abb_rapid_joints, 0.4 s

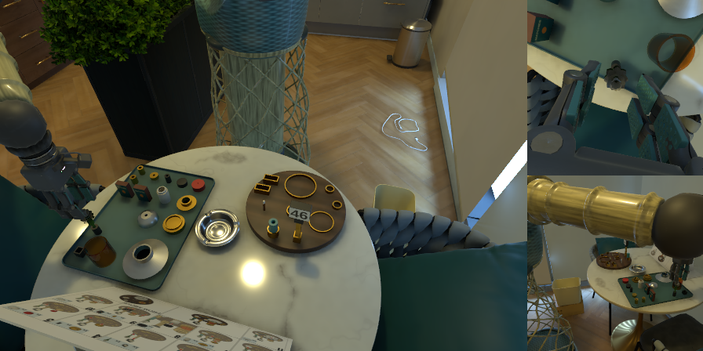R joints 82 80 81 103 85 74 -48, 631 -574 876, 0 0 -100, 95 -31 0, 44. Torso joints 717. Camera 1170 -229 1431, -68 13 -72, 22 98 -3
MoveAbsJ [82.1,79.8,81.3,103.0,84.8,74.4,-47.8], vmax, fine, tool0;
g_MoveTo 44.3;
Set_torso [716.5];

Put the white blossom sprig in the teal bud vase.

MoveAbsJ [80.6,79.2,80.9,102.1,84.2,72.6,-47.8], vmax, fine, tool0;
Set_torso [715.7];
